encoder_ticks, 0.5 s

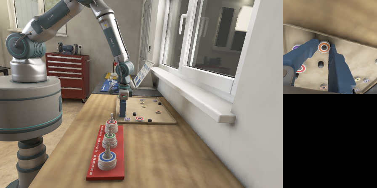R joints 35 44 111 16 27 -26, 459 -266 817, 5 11 -99, 39 91 12, 34. Torso joints 200. Base. Camera 116 -991 1156, 51 81 -27, 86 -51 9
2449,2553,3307,2226,2353,1752,34,200,0,0,2048

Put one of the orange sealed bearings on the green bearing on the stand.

2474,2478,3316,2196,2422,1762,0,200,0,0,2048
